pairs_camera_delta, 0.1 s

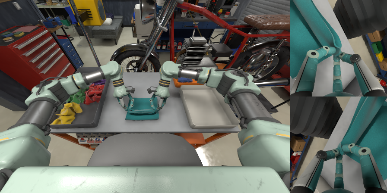R 74 78 591, -20 93 31, -1 -31 95, 2, tips 0 1 144, 16 9 144, -6 5 145. L -115 76 594, 21 93 31, 0 32 -95, 2, tips 0 1 145, 18 -6 144, 0 -7 146. Base. Head 0 52. Camera 1487, 0 -61 -79

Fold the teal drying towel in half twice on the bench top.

R: position x=+1 y=-7 z=+5 rotation rx=+0.0 ry=+0.1 rz=+0.0 grip=+8 thumb thumb_x=+0 thumb_y=+17 thumb_z=-12 index index_x=-20 index_y=-11 index_z=-12 middle middle_x=+22 middle_y=-15 middle_z=-18 | L: position x=+0 y=-7 z=+5 grip=+15 thumb thumb_x=+0 thumb_y=-20 thumb_z=-14 index index_x=-22 index_y=+9 index_z=-13 middle middle_x=+23 middle_y=+20 middle_z=-23 | base forward=+0 left=+0 turn_left=+0.0 | head pan=-0.1 tilt=+0.0
